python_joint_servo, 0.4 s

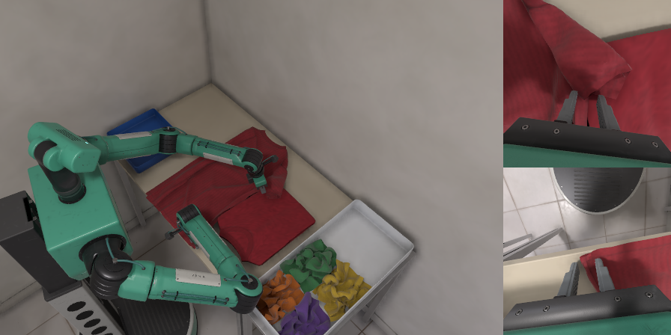R joints 67 28 -100 124 -119 85 -93, 367 -56 31, 0 0 -100, -21 98 0, 28. L joints 62 12 -66 68 51 -85 38, 726 40 63, 20 -4 -98, -19 -98 0, 34. Torso joints 690. Base. Camera 203 -864 1543, 29 54 -79, 88 -47 0
right.servo_j([1.168, 0.494, -1.748, 2.162, -2.080, 1.475, -1.631])
right.gripper.move(0.028)
left.servo_j([1.085, 0.211, -1.156, 1.183, 0.889, -1.476, 0.659])
left.gripper.move(0.034)
torso.move(0.690)
base.move(0.000, 0.000, 0.000)

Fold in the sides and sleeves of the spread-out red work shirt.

right.servo_j([1.156, 0.491, -1.757, 2.148, -2.096, 1.464, -1.636])
left.servo_j([1.070, 0.207, -1.159, 1.156, 0.880, -1.449, 0.644])
